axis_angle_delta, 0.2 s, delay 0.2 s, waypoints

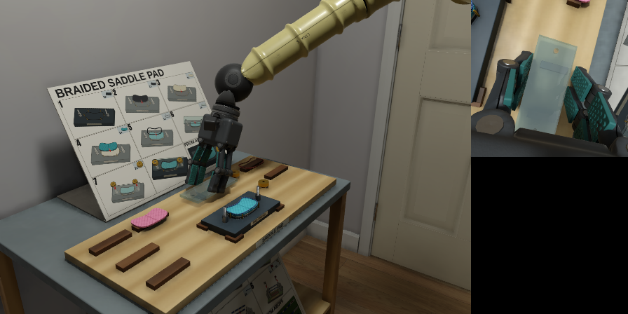R 683 -363 51, 10 44 -89, 97 -22 0, 53. Camera 262 397 460, 39 -84 -37, -91 -41 0

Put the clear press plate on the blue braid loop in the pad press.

position: -0.1 0.0 2.3; rotation: 0.38 0.09 0.92 0.6; gripper: 4.7
